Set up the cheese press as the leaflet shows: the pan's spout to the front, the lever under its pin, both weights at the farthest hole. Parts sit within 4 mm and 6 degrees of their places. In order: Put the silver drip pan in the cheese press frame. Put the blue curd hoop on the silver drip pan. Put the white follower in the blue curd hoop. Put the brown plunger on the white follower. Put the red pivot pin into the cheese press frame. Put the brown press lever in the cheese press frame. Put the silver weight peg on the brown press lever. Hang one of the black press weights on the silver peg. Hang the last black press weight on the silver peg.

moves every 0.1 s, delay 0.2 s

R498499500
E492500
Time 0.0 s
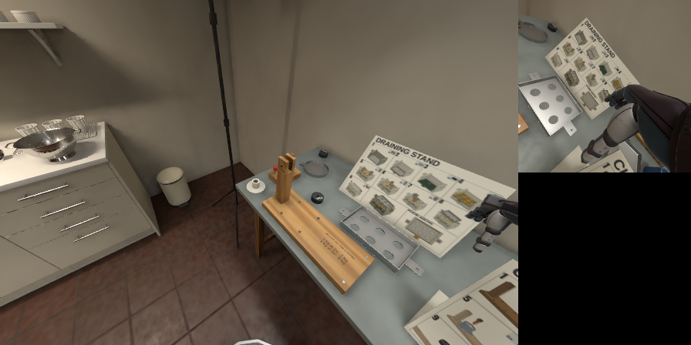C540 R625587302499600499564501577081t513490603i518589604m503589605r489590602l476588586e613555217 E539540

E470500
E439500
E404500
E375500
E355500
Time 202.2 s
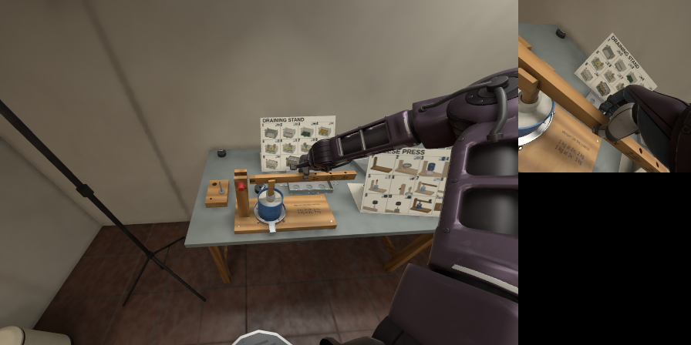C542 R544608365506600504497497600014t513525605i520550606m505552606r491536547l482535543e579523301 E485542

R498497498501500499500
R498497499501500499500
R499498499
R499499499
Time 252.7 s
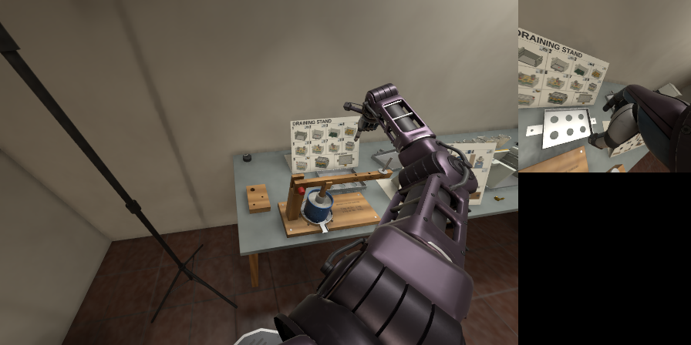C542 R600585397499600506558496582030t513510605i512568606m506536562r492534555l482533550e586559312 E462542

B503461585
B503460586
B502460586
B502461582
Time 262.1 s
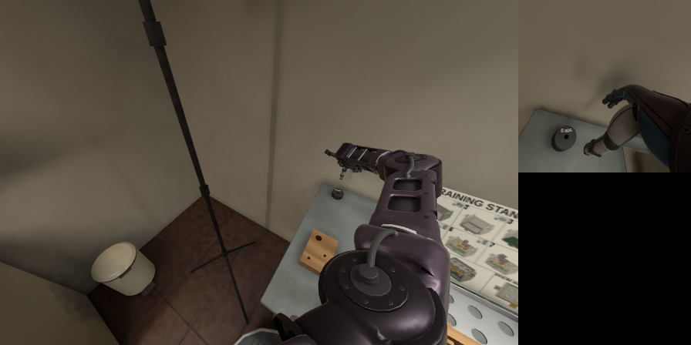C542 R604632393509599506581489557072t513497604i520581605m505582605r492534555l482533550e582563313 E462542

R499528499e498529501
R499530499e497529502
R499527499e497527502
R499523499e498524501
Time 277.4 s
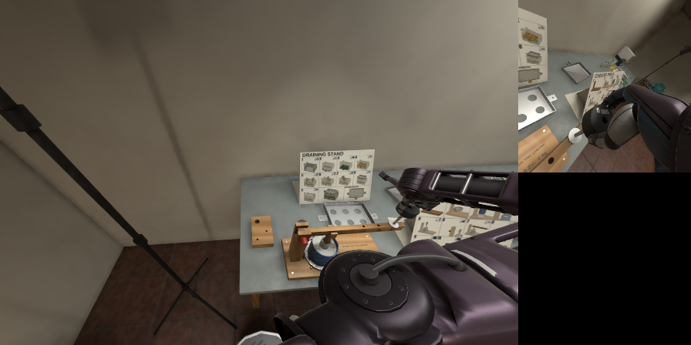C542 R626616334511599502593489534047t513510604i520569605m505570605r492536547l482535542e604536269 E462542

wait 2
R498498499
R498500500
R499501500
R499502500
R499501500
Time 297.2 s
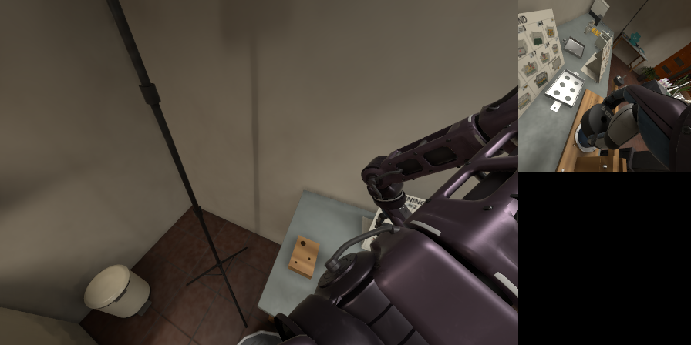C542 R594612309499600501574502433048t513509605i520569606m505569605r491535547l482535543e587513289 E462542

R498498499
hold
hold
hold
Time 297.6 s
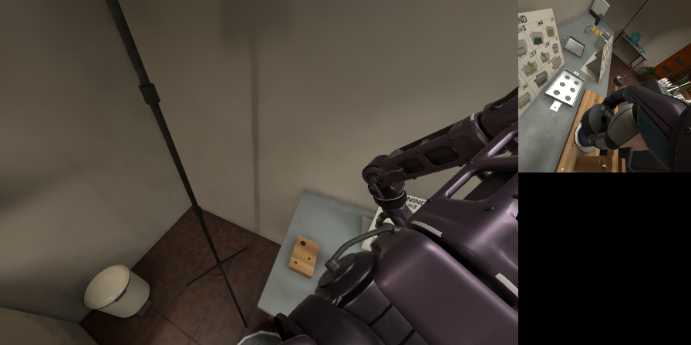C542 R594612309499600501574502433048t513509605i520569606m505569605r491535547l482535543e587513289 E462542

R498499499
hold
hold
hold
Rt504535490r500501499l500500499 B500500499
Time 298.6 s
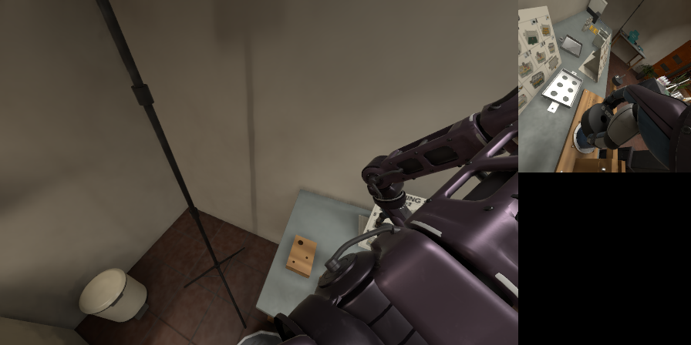C542 R594612308499600501574502433048t514509605i520569606m505569605r492536547l482535542e587513289 E462542

B500500430
B500500425
B500500422
Rt501534491m499482496 B500500422
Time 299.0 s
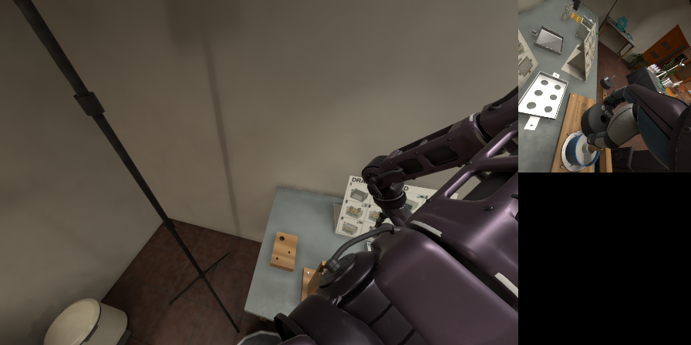C542 R594612308499600501574502433048t514509605i520570606m505569605r492536547l482535542e587513289 E462542

B500500428
B500500436
B500500447
B500500460
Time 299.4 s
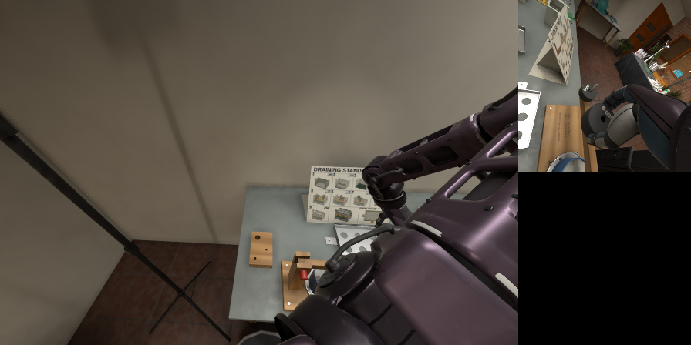C542 R594612308498600501574502433048t514509605i520570606m504569606r492536547l482535542e586513289 E462542

B500500475
hold
hold
hold
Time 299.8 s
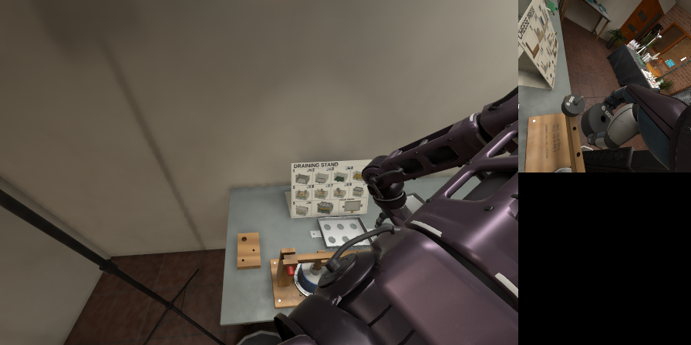C542 R594612308498600501574502433048t514509605i520570606m504569606r492536547l482535542e587513289 E462542

hold
hold
Rt500534491i499483497
R501498499
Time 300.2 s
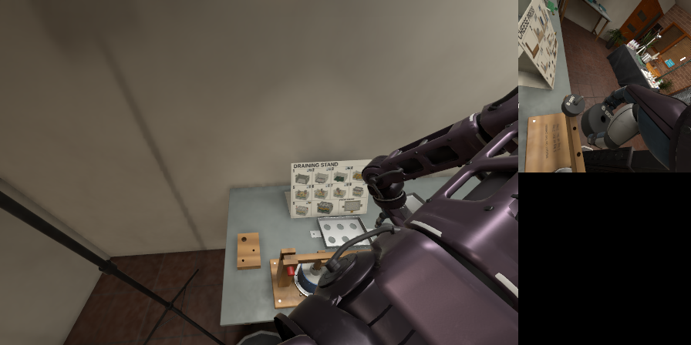C542 R594612308499600501574502433048t514509605i520570606m504569606r492536547l482535542e587513289 E462542

R504498499
R511498500
R517499500
R522499501
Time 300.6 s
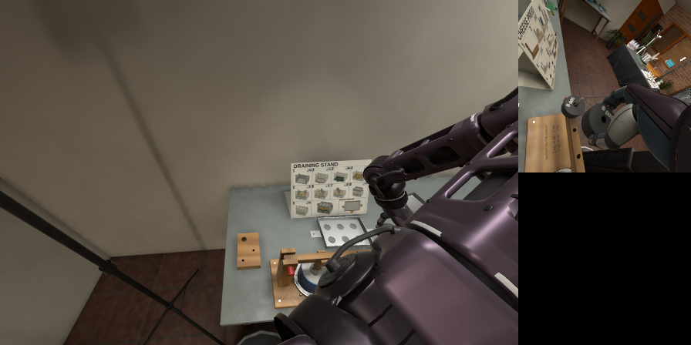C542 R597612308499600501574502433048t512509604i520569605m504570606r492536547l482535542e587513289 E462542

R524500500500499499500
R522502501
R518504501
R513506502
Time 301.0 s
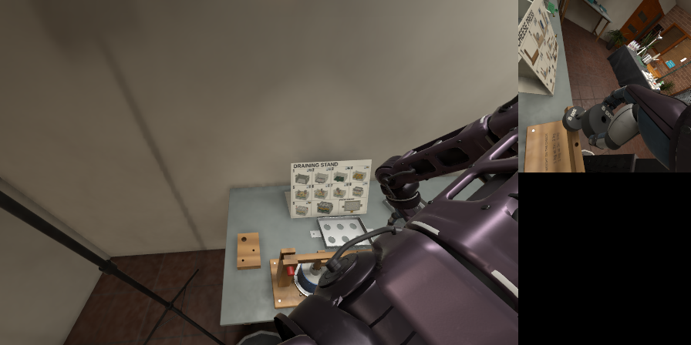C542 R605613309499600501574501433048t512509604i520569605m504570606r492536547l482535542e588513288 E462542

R509506501
R505505500
R502502499t504534491m501481495
R499500499
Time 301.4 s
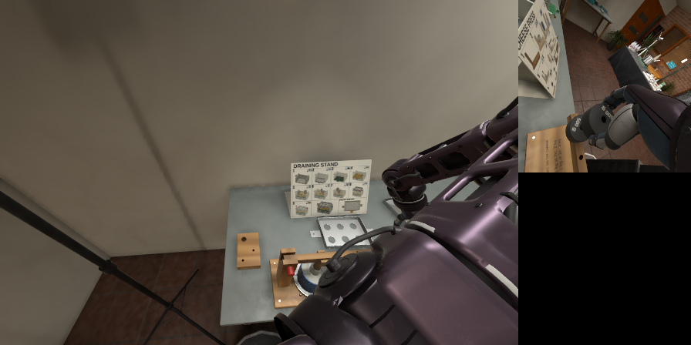C542 R610616309499600501574501433048t512509604i520569605m504570606r492536547l482535542e589516289 E462542

hold
hold
hold
hold
hold
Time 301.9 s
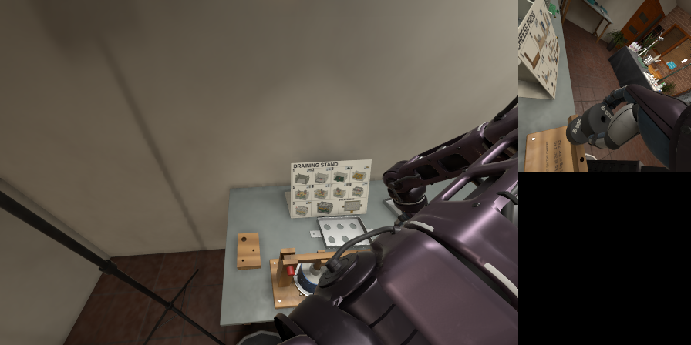C542 R610616309499600501574501433048t513509604i521569605m506570606r492536547l482535542e589516289 E462542

hold
R499497499
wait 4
R497499500
R497500499
R497501499
R498502498
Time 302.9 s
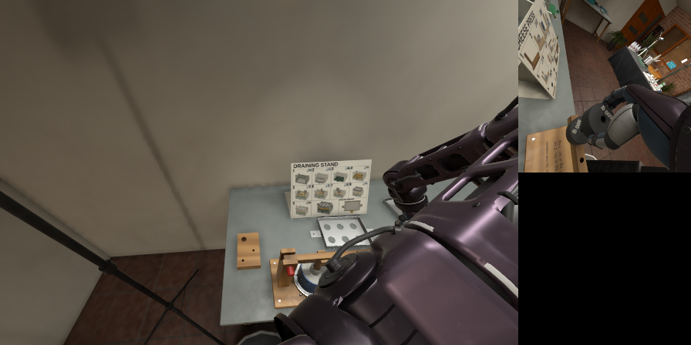C542 R610617309499600501574501433048t513509604i521569605m506570606r492536547l482535542e589516289 E462542

R498502499
R498502499
R498502500
R498503500
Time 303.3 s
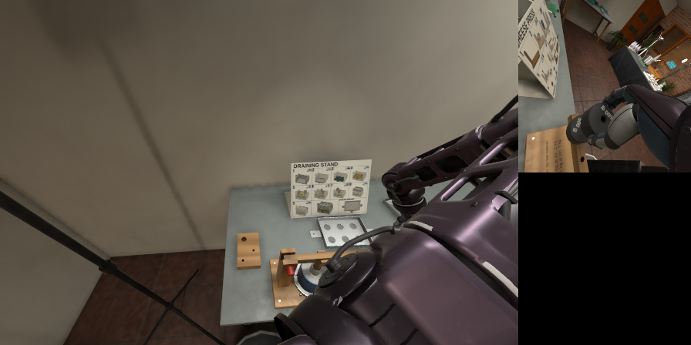C542 R610618309499600501574501433048t513509604i521569605m506570606r492536547l482535542e589517290 E462542

R498503500
R498503499t504534491m499481495
R498503499
R498504499
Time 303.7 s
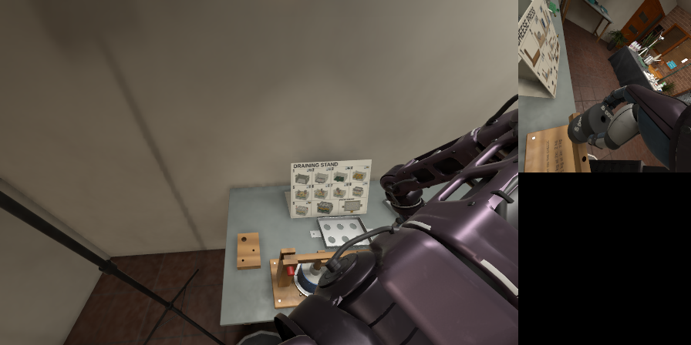C542 R610620309499600501574501433048t513509605i521569605m505570606r492536547l482535542e589519291 E462542

R498505499
R498505499
R498504499
R498504499
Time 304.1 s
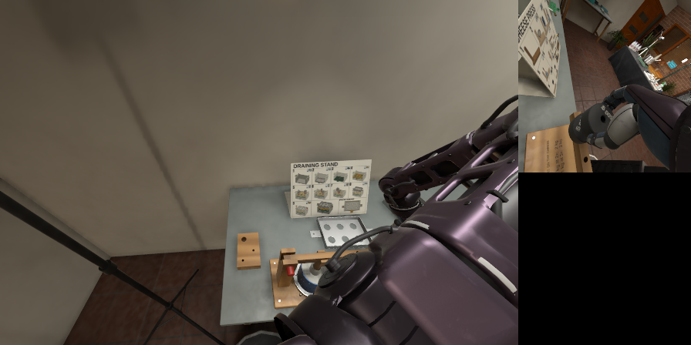C542 R610623309499600501574501433048t514509605i520570605m505569606r492536547l482535542e590520292 E462542

R498504499
R498505500
R498505500
R498505500
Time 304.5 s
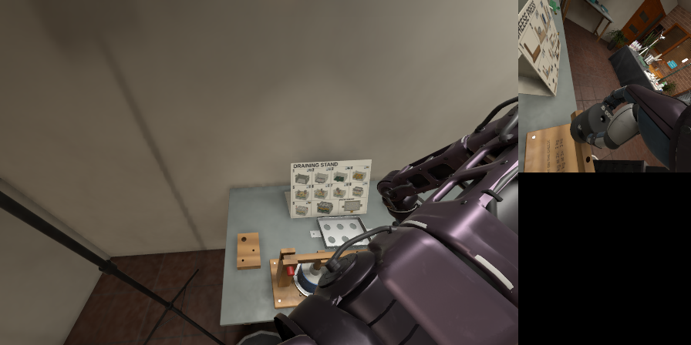C542 R610625309499600501574501433048t514509605i520570605m505569606r492536547l482535542e590522293 E462542

R498504499t501534491
R498503499
R498503499
R498502500
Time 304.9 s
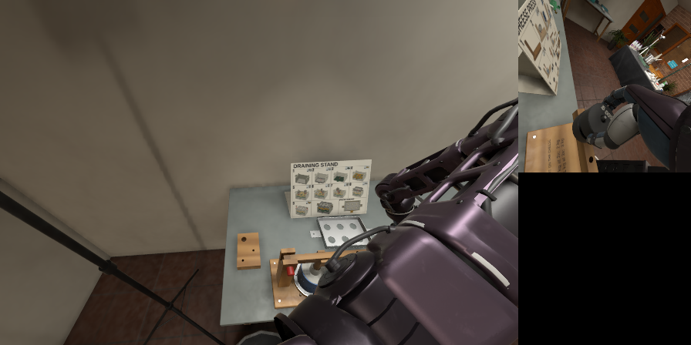C542 R610627309499600501574501433048t514509605i520570605m505569606r492536547l482535542e590524294 E462542

R498502500
R499502500
hold
R498501500
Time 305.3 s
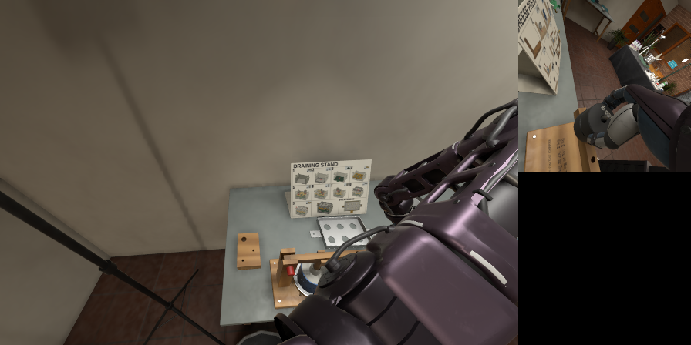C542 R610629309499600501574501433048t514509605i520569605m505569606r492536547l482535542e591525295 E462542

R498498500t500534491
hold
hold
hold
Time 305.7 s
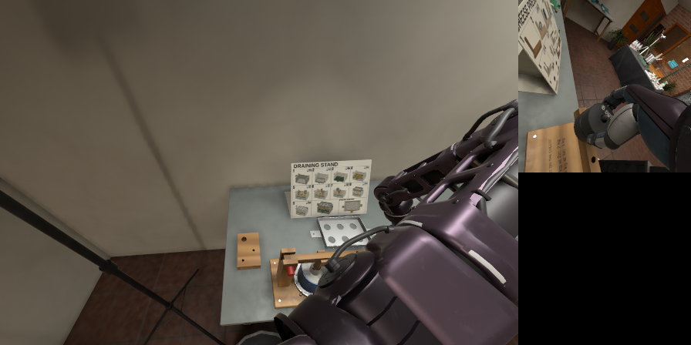C542 R610629309499600501574501433048t513509605i520569605m505569606r492536547l482535542e591525295 E462542

hold
hold
R498498500
hold
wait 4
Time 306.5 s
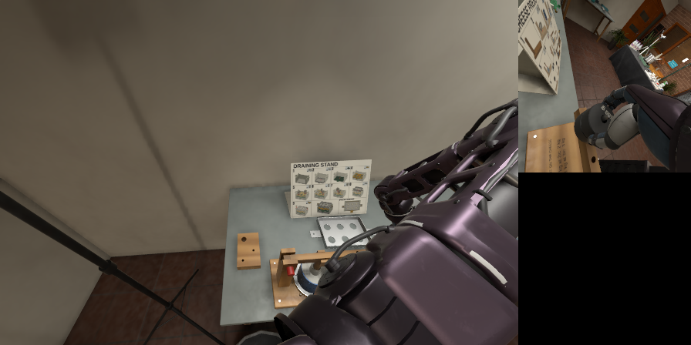C542 R610629309499600501574501433048t512509604i520569605m505569606r492536547l482535542e591525295 E462542

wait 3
R498499500t501518498i499491499m500490498
Rt501500500i500499500m500499500
Rt500498500i500502500m500502500
Rt500497500i500504500m500504500
Rt499490499i500510500m500510500r500500501l500500501
Rt500483498i499516499m500518499r500498505l500499502
Rt500488499i499512499m500512499r500499504l501498505
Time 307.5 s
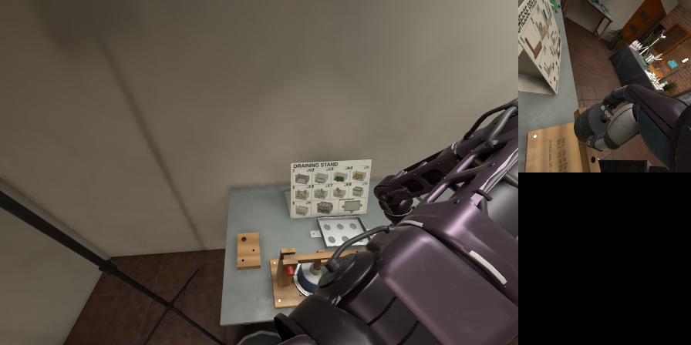C542 R610628309499600501574501433055t513506605i521573605m505573606r492536547l482535542e591525295 E462542

Rt500494500i500505500m500505499r500498504l500499503
R499500499t500500501r500499504l500500502
Rr500499504l500500501
Ri500499500r500500503
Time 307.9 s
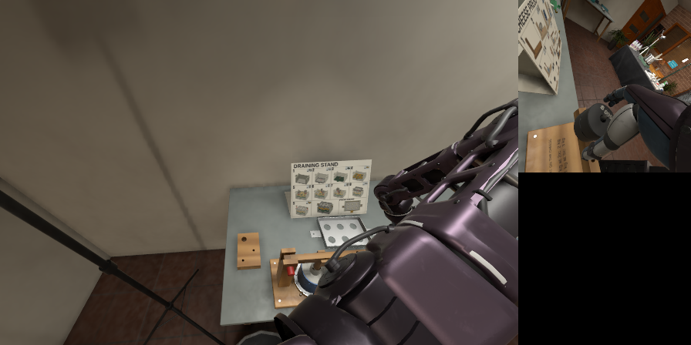C542 R610628309499600501574501433081t512491604i520587605m505586605r492534552l482533546e591525295 E462542

Rl500500501
Rl500500501
Rl500500501
R499498500l501500501
R499496499l501500502
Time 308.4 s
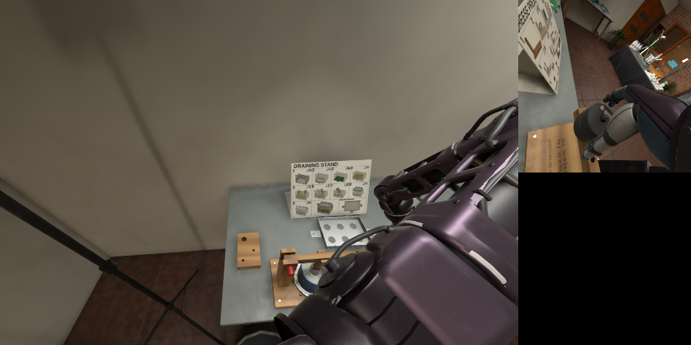C542 R610629309499600501574501433081t513493604i520586605m505586605r492534555l482533548e591525295 E462542

R499491499
R498487499
R498482500
R499477500
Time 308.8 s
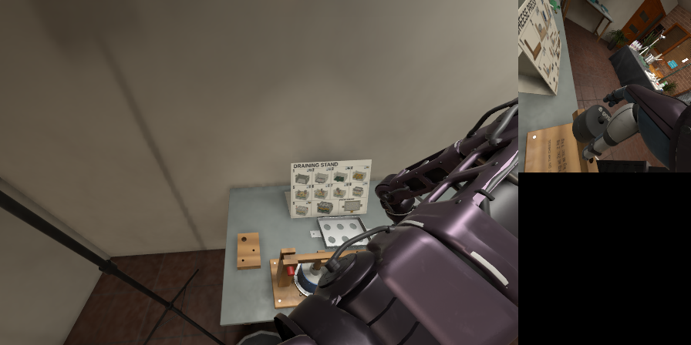C542 R610625309499600501574501433081t513493604i520586605m505586605r492534555l482533550e590523294 E462542

R499475500
R499476500
R498480500
R498484500
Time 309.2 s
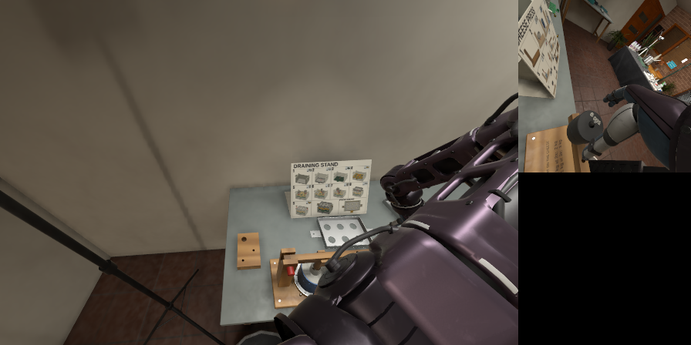C542 R610616309499600501575501433081t513493604i520586605m505586605r492534555l482533550e589517290 E462542

R498488500
R498492500
R498496500
R498498500
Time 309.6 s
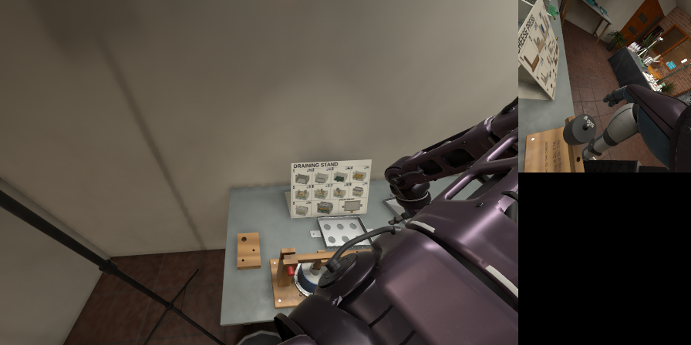C542 R610612309499600501574501433081t513493604i520586605m505586605r492534555l482533550e588513288 E462542

hold
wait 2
B498500497
B491501487
B481503472
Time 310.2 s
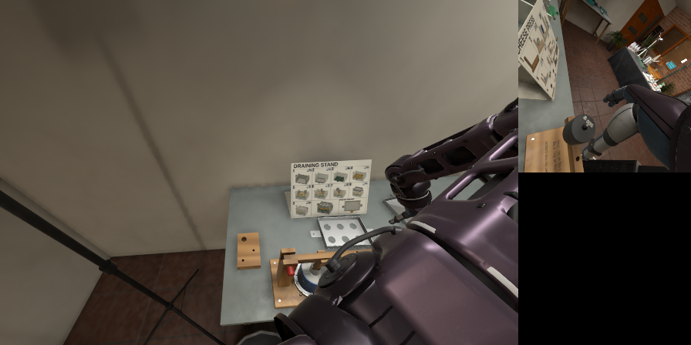C542 R610612309499600501574501433081t513493604i520586605m505586605r492534555l482533550e588513287 E462542

B470506457
B462508444
B455510434
B450511426
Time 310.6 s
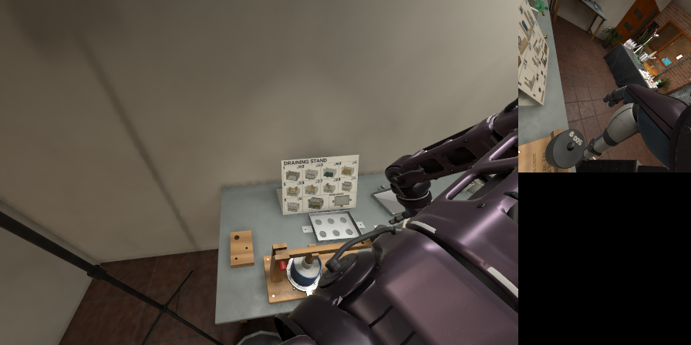C543 R610612309499600500574501433081t513493604i520586605m505586605r492534555l482533550e588513286 E462542

B447511424
B446512422
B449512425
B453511431
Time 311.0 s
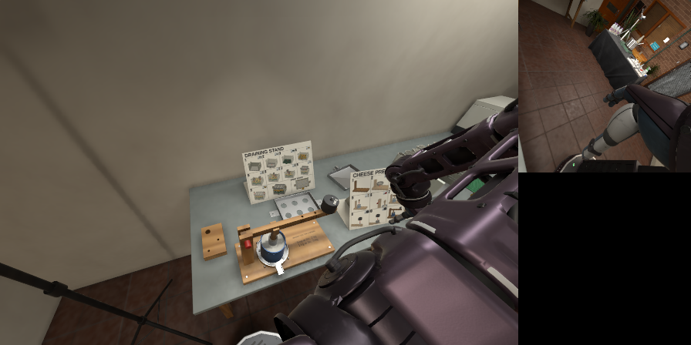C542 R609612309499600501574501433081t513493604i520586605m505586605r492534555l482533550e591513282 E462542

B459508439
B467506452
B477504465
B487503481
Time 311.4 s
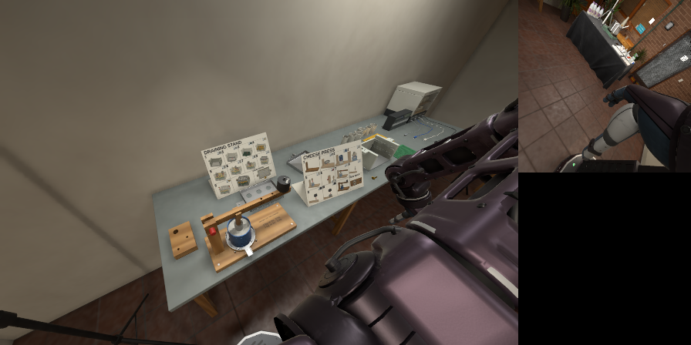C542 R609612310499600501574502433081t513493604i520586605m505586605r492534555l482533550e587513289 E462542

hold
hold
hold
hold
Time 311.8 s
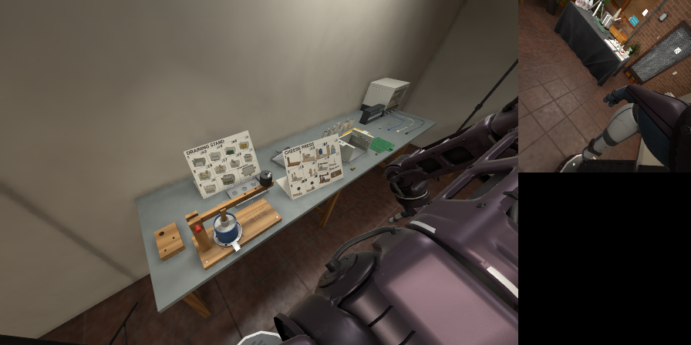C542 R609612310499600501574501433081t513493604i520586605m505586605r492534555l482533550e588513288 E462542

hold
hold
hold
hold
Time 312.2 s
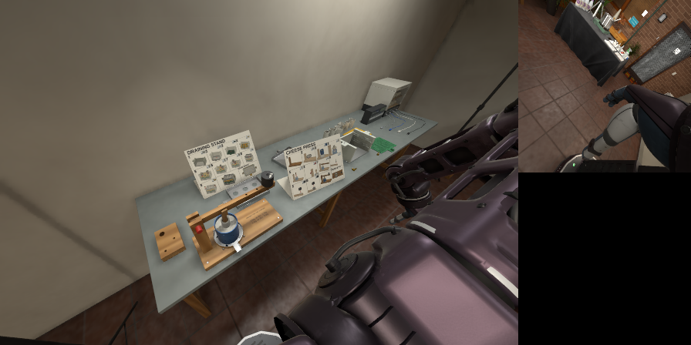C542 R610612309499600501574501433081t513493604i520586605m505586605r492534555l482533550e587513288 E462542

hold
hold
hold
hold
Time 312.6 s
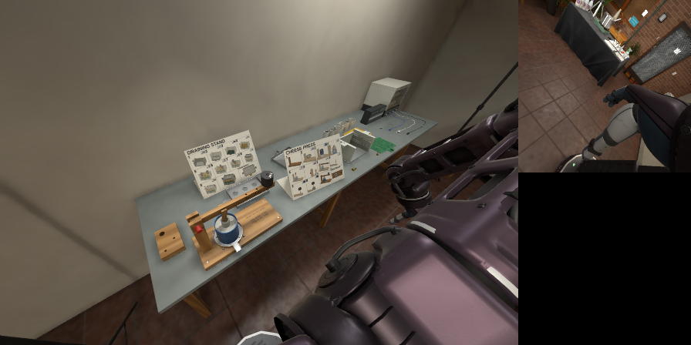C542 R610612309499600501574501433081t513493604i520586605m505586605r492534555l482533550e588513288 E462542

hold
hold
hold
hold
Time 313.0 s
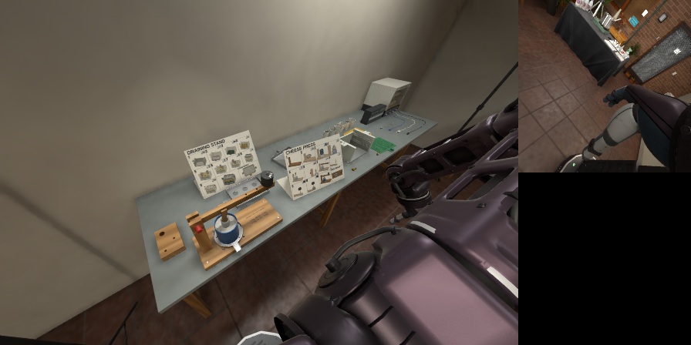C542 R610612309499600501574501433081t513493604i520586605m505586605r492534555l482533550e588513288 E462542

hold
hold
hold
hold
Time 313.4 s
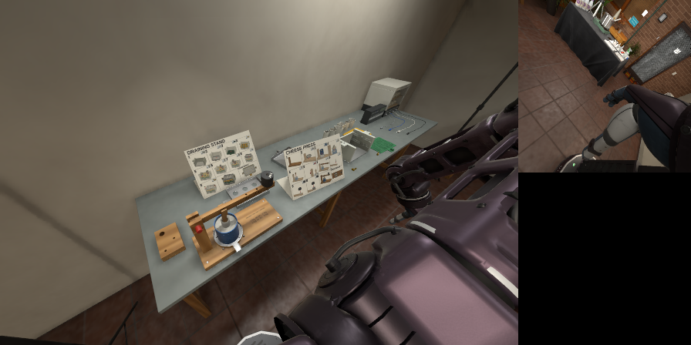C542 R610612309499600501574501433081t513493604i520586605m505586605r492534555l482533550e588513288 E462542

hold
hold
hold
hold
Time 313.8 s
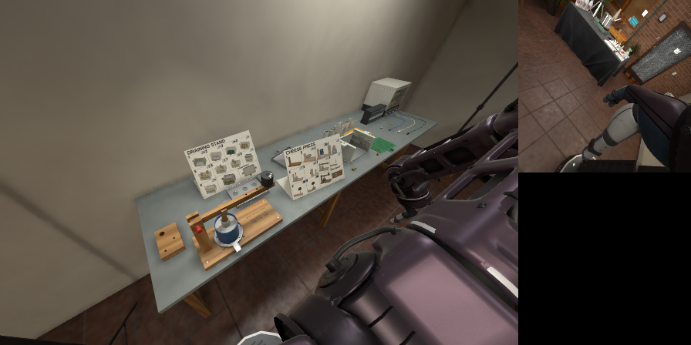C542 R610612309499600501574501433081t513493604i520586605m505586605r492534555l482533550e588513288 E462542

done
